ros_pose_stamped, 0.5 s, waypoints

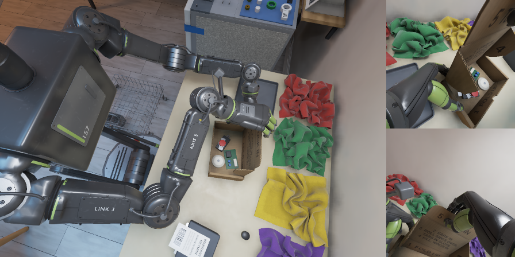R 577 99 1037, 43 1 -90, 90 3 43, 17, tips 15 31 124, 21 62 126, 4 63 125, -12 63 122, -27 65 110. L 542 152 859, -46 -58 -67, -89 34 32, 85, tips 17 4 125, 24 -96 125, 6 -96 125, -10 -41 66, -22 -39 60. Base. Camera 423 -176 1615, -8 36 -93, 98 18 -1
right_pose: {position: {x: 0.5767, y: 0.0992, z: 1.0366}, orientation: {x: 0.679, y: 0.700, z: 0.156, w: 0.155}}
right_gripper: {position: 0.0167}
right_thumb: {thumb_x: 0.0154, thumb_y: 0.0308, thumb_z: 0.1245}
right_index: {index_x: 0.0206, index_y: 0.0620, index_z: 0.1257}
right_middle: {middle_x: 0.0041, middle_y: 0.0628, middle_z: 0.1253}
right_ring: {ring_x: -0.0121, ring_y: 0.0633, ring_z: 0.1218}
right_little: {little_x: -0.0274, little_y: 0.0649, little_z: 0.1096}
left_pose: {position: {x: 0.5424, y: 0.1520, z: 0.8586}, orientation: {x: 0.568, y: -0.715, z: 0.093, w: 0.396}}
left_gripper: {position: 0.0854}
left_thumb: {thumb_x: 0.0166, thumb_y: 0.0042, thumb_z: 0.1246}
left_index: {index_x: 0.0240, index_y: -0.0961, index_z: 0.1253}
left_middle: {middle_x: 0.0065, middle_y: -0.0963, middle_z: 0.1254}
left_ring: {ring_x: -0.0096, ring_y: -0.0406, ring_z: 0.0658}
left_little: {little_x: -0.0216, little_y: -0.0392, little_z: 0.0595}
base: {forward: 0.0000, left: 0.0000, turn_left: 0.000}

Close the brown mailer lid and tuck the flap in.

right_pose: {position: {x: 0.5668, y: 0.0985, z: 1.0357}, orientation: {x: 0.679, y: 0.701, z: 0.157, w: 0.154}}
right_gripper: {position: 0.0000}
right_thumb: {thumb_x: 0.0146, thumb_y: 0.0396, thumb_z: 0.1245}
right_index: {index_x: 0.0206, index_y: 0.0505, index_z: 0.1259}
right_middle: {middle_x: 0.0041, middle_y: 0.0531, middle_z: 0.1254}
right_ring: {ring_x: -0.0121, ring_y: 0.0523, ring_z: 0.1219}
right_little: {little_x: -0.0275, little_y: 0.0592, little_z: 0.1087}
left_pose: {position: {x: 0.5419, y: 0.1511, z: 0.8565}, orientation: {x: 0.569, y: -0.715, z: 0.095, w: 0.394}}
left_gripper: {position: 0.0820}
left_thumb: {thumb_x: 0.0137, thumb_y: 0.0003, thumb_z: 0.1244}
left_index: {index_x: 0.0239, index_y: -0.0963, index_z: 0.1253}
left_middle: {middle_x: 0.0066, middle_y: -0.0960, middle_z: 0.1252}
left_ring: {ring_x: -0.0097, ring_y: -0.0406, ring_z: 0.0658}
left_little: {little_x: -0.0214, little_y: -0.0392, little_z: 0.0592}
base: {forward: -0.0004, left: -0.0001, turn_left: 0.000}
